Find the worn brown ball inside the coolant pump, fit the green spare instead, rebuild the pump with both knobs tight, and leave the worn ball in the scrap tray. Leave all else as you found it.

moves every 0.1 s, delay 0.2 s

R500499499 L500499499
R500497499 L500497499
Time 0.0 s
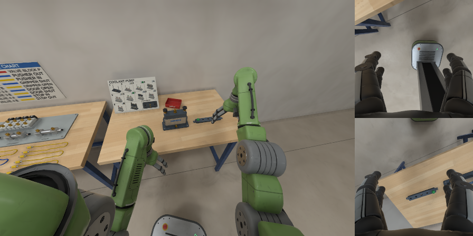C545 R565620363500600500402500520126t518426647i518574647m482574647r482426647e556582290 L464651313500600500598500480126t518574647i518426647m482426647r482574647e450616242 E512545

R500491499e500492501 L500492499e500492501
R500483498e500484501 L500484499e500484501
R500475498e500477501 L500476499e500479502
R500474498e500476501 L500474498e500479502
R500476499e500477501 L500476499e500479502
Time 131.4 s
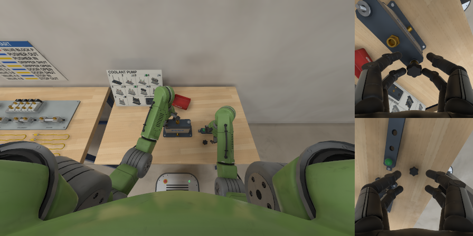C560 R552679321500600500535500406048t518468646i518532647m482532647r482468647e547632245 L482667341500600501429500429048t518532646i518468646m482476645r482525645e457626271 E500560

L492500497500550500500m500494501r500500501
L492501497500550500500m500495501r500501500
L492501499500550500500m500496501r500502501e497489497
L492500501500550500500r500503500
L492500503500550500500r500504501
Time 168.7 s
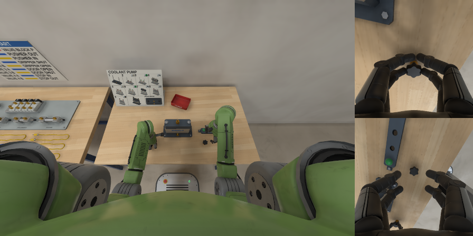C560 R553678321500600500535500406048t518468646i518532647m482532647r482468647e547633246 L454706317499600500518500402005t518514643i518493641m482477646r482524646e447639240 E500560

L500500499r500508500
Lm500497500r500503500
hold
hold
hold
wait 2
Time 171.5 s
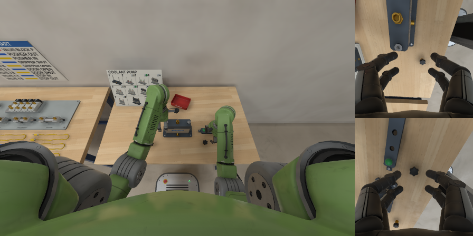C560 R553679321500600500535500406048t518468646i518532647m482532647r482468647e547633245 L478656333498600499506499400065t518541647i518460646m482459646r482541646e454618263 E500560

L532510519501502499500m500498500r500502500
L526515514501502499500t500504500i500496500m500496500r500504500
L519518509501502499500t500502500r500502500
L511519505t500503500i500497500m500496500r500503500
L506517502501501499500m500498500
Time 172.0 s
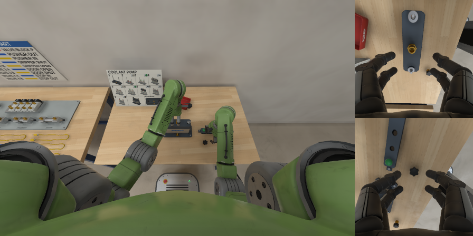C560 R552679320500600500535500406048t518468646i518532647m482532647r482468647e546633245 L495661342498600499503499400075t518546647i518455646m482455647r482545647e462619276 E500560

L502515500r500502500
L499512498501501500500
L498506499
L499502499
hold
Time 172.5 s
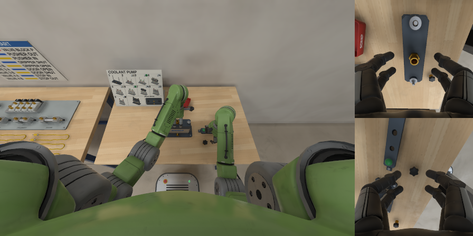C560 R553679320500600500535500406048t518468646i518532647m482532647r482468647e547633245 L498669344499600499501499400079t518548647i518453646m482453647r482548647e464624277 E500560

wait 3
L499498499
L499497499
hold
hold
Re500505502 L499502499t500499500r500499500e500506501
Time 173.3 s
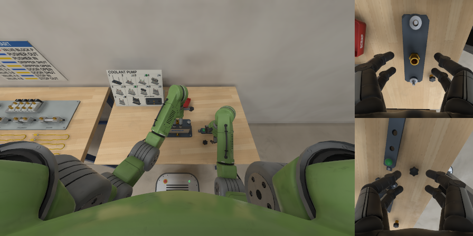C560 R552679321500600500535500406048t518468646i518532647m482532647r482468647e547633245 L498669344499600500501500400079t518548647i518453646m482453647r482548647e464624277 E500560

L499506499i500502500m500501500
L500510499i500501500
L500512500500500499500t500498500i500502500m500502500r500498500
L499516499t500496500i500507500m500506500r500493500
L498516499t500499500i500502500m500502500r500498500
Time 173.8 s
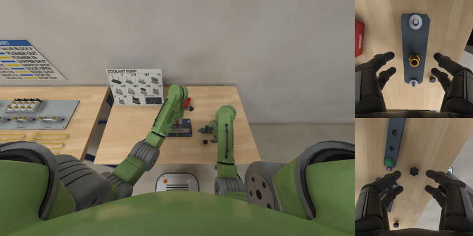C560 R552677321500600500535500406048t518468646i518532647m482532647r482468647e547633245 L497670344499600500501500400078t518547647i518453646m482453647r482547647e464625277 E500560

L499515499t500497500i500506500m500506500r500494500
L499514498t500499500i500499500m500499500r500501500
L499511498m500499500
L499508499
hold
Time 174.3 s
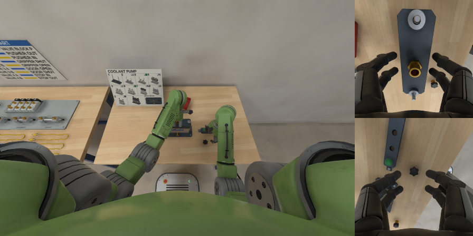C560 R553677321500600500535500406048t518468646i518532647m482532647r482468647e547633245 L497678344499600499501499400069t518544647i518459646m482458647r482542647e463628276 E500560

hold
hold
Lt500495500i500504500m500505500r500495500
L500500498500500499500t500492499i500512499m500512499r500488499
Lt500499500i500502500m500502500r500498500
Lt500496500i500504500m500503500r500497500
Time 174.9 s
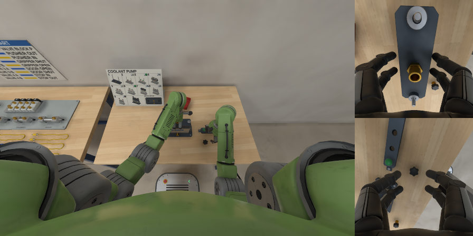C560 R552677321500600500535500406048t518468646i518532647m482532647r482468647e547633245 L497680344500600499501499400069t518543647i518457646m482457647r482543647e463629276 E500560

Lt500495501i500504501m500505501r500495501
Lt500495500m500505500r500495500
Lt500495500i500505500m500505500r500495500
Lt500489498i500515497m500515497r500484497
Lt500475493i500534489m500534489r500466489
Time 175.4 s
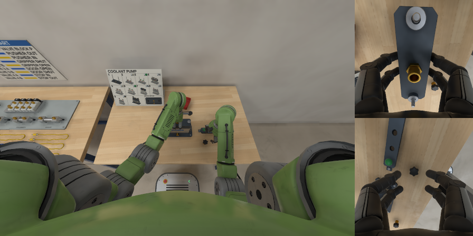C560 R552677321500600500535500406048t518468646i518532647m482532647r482468647e547633245 L497680344500600499501499400053t518535647i518466647m482466647r482535647e463630275 E500560

Lt500466487i500545480m500546480r500454480
Lt500471489i500540483m500540483r500459483
Lt500475492i500535487m500535487r500464487
Lt500478493i500531489m500531489r500469489
Lt500480494i500529491m500529491r500471491
Lt500481495i500528492m500528492r500472492
Li500527492m500527492r500473492
hold
L499498500t500481495
L499496500
L499493499t500480495i500527492m500527492r500472492
L500491499t500483496i500523494m500523494r500476493
L500491499t500485497i500520495m500520495r500479495
L500492499t500487497i500518495m500518495r500482495
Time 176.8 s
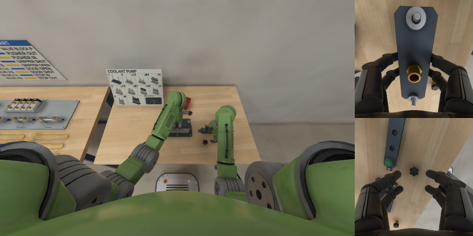C560 R552677320500600500535500406048t518468646i518532647m482532647r482468647e546633245 L497680343500600499501499400047t518532646i518469646m482469646r482532646e463629275 E500560

L499492499t500489497i500516496m500516496r500484496
Lt500490498i500514497m500514497r500486497
Lt500491498i500513497m500513497r500487497
hold
L500497499t500491498i500512497m500512497r500487497
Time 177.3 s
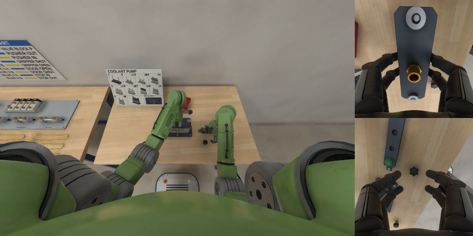C560 R552677320500600500535500406048t518468646i518532647m482532647r482468647e546633245 L497677344500600499501499400047t518532646i518468646m482468646r482532646e463629276 E500560

L499495499
L499493499
L499489499
L500486500
L500484499
L499483499
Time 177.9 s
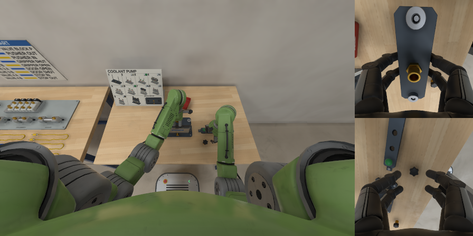C560 R552677320500600500535500406048t518468646i518532647m482532647r482468647e546633245 L497676343500600499501499400048t518532647i518468646m482468646r482532646e463628276 E500560

L499483500i500514497m500514497r500486497
L500483500
L500483499
L500482499
L500484499
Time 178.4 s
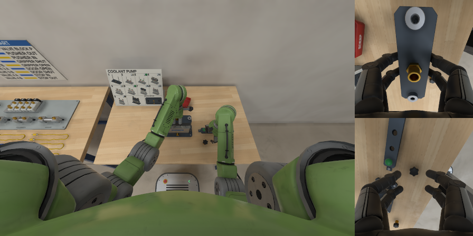C560 R552677320500600500535500406048t518468646i518532647m482532647r482468647e546633245 L497668344500600499501499400048t518532647i518468646m482468646r482532647e463625277 E500560

L500485499
L500489498
L499492499
L499495498
hold
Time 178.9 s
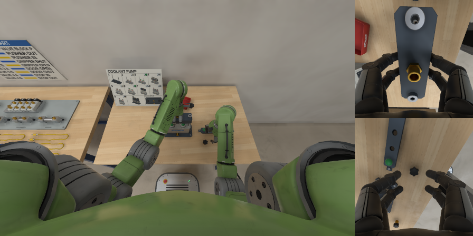C560 R553677320500600500535500406048t518468646i518532647m482532647r482468647e547633245 L497661344500600499501499400048t518532647i518468646m482468646r482532647e464621277 E500560

hold
hold
L497496499
L494495499
L490494499
L488494499
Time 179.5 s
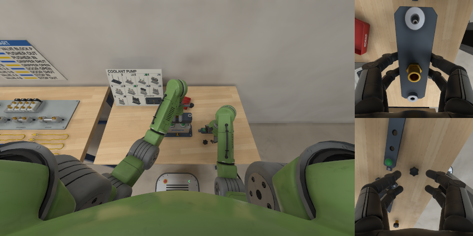C560 R552677320500600500535500406048t518468646i518532647m482532647r482468647e546633245 L497661344500600499501499400048t518532647i518468646m482468646r482532647e464621277 E500560

L485494499
L482494500
L479492500
L476492500
L473493500e490491494
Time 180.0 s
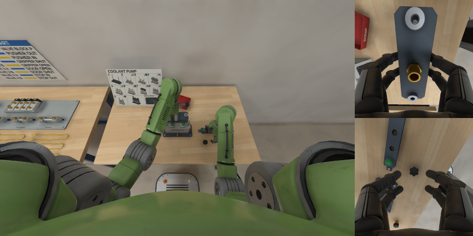C560 R553677320500600500535500406048t518468646i518532647m482532647r482468647e547633245 L490659344501600499501499400048t518532647i518468646m482468646r482532647e461620276 E500560

L470494500
L468495500
L467496501e489496496
L466496501
L465497500
